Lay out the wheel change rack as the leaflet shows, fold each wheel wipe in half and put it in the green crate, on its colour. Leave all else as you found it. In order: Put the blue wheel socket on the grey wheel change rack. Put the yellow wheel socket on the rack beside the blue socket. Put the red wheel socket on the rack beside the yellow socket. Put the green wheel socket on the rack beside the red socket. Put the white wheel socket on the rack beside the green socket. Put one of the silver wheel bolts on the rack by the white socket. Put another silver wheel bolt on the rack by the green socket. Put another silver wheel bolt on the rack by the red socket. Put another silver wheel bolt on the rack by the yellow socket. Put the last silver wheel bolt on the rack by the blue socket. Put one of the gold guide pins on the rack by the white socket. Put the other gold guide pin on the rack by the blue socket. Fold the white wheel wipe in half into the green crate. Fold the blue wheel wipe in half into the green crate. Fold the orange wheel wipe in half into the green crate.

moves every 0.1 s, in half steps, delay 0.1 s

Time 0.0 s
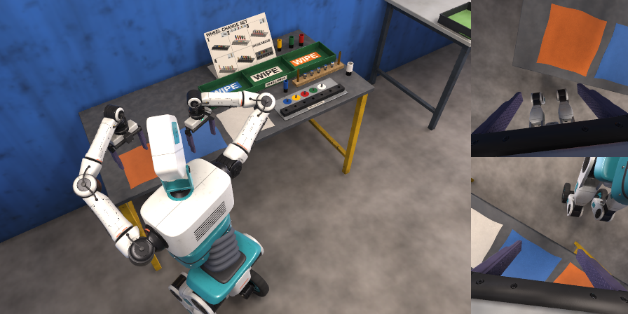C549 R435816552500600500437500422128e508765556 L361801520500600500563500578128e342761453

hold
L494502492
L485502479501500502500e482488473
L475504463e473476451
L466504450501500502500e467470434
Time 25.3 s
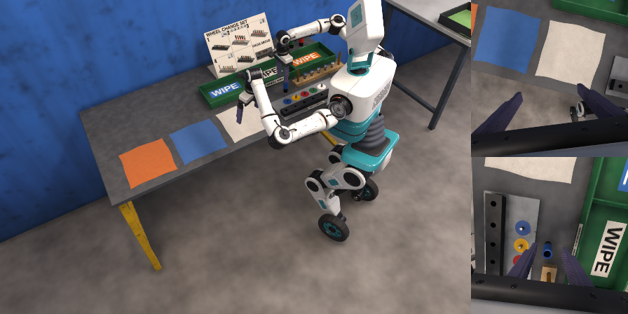C549 R539835686501600500453501588057e610768708 L488812592484598513564500577128e523782521

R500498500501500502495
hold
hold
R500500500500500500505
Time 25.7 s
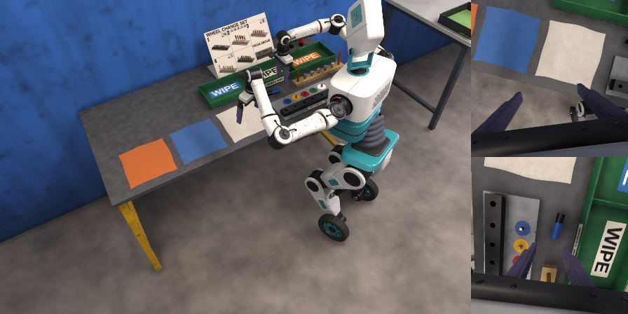C549 R539835686500600500453500588060e610768708 L488812592484598513564500577128e523783521

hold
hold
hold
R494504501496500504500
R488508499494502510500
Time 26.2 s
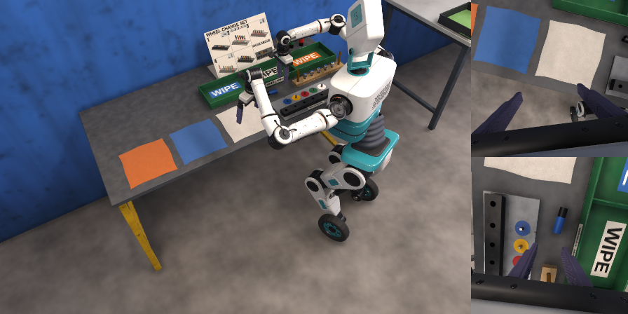C549 R539835686500600500453500588055e610768708 L488812592484598513564500577128e523783521

R483512497493504517503
R478514496490504521497
R473514496488506524500
R471514497489506526496
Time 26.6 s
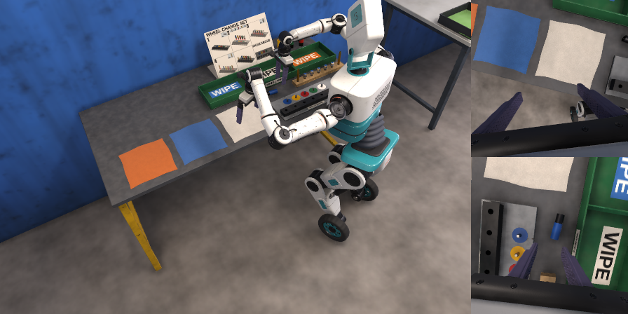C549 R535838685489599494455500589055e614770713 L488812592484598513564500577128e523783521

R471514497487506527500
R471514497487506527500
R471514497487506527500
R472514494487506527500e528520524
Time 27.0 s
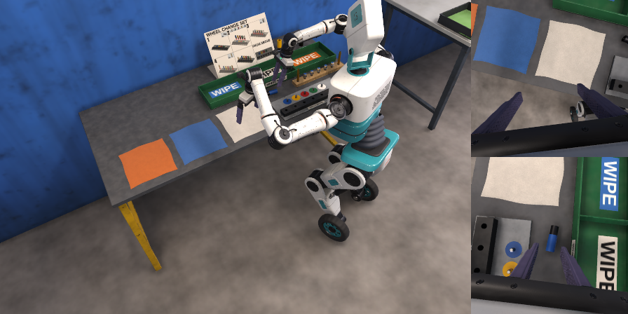C549 R528841684468594486459499591051e620775719 L488812592484598513564500577128e523783521

R475512495488506524500
R480510497490504521503
R486506498495504516500
R490504498495502512500
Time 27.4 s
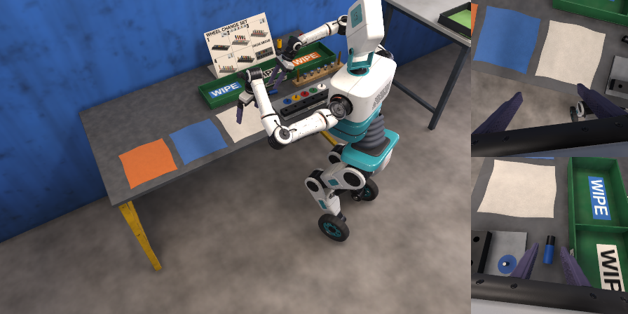C549 R523844683451585480463501593051e626779724 L488812592484598513564500577128e523782521

hold
R497500499498500501494
hold
hold
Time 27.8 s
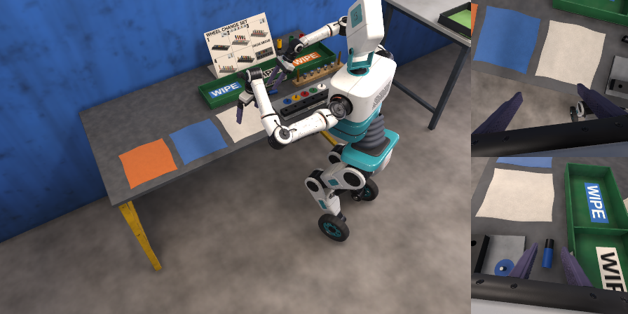C549 R521844683447582478464501593054e627781725 L488812592484598513564500577128e523782521

hold
hold
hold
R500504500
R501508502503500501500
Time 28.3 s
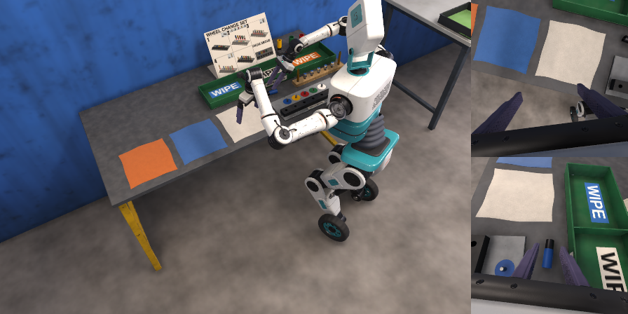C549 R521844683447582478464501593048e627781725 L488812592484598513564500577128e523782521

R499512503
R498510501500502500500
R498512501500502500500
R498512501
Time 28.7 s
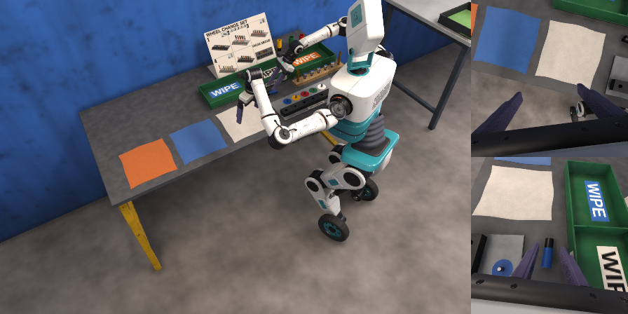C549 R521846683447582480465500594048e627781725 L488812592484598513564500577128e523782521

R500510500
R500510500
R500512500
R498512501
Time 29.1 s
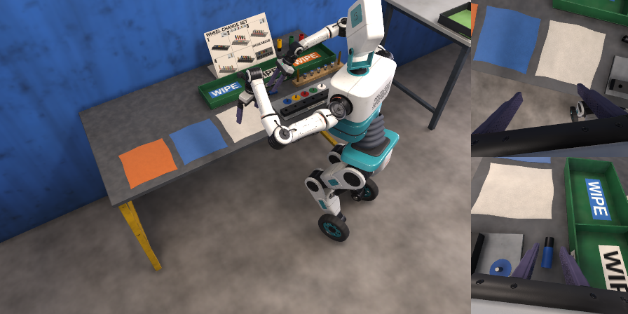C549 R521849683447582480465500594048e626783725 L488812592484598513564500577128e523782521

R498510501
R500510500
R500512500
R501512502
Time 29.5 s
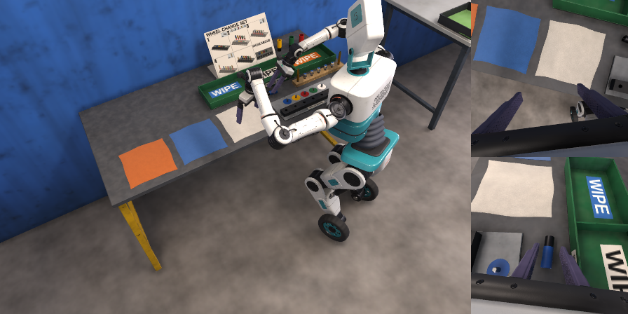C549 R521851683447582480465500594048e626784725 L488812592484598513564500577128e523782521

R501512502
R500512500
R500510500
R500510500
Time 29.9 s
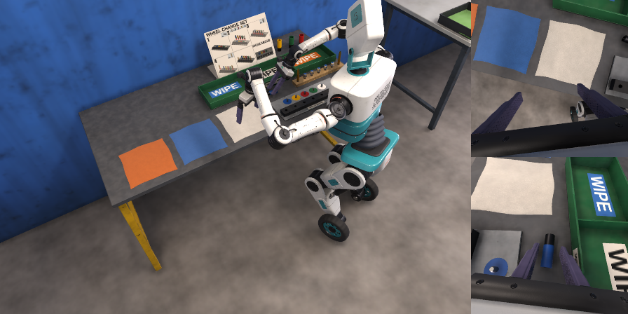C549 R521854683447582480465500594048e626785725 L488812592484598513564500577128e523782521

R500512500
R500510500
R500508500
R500508500
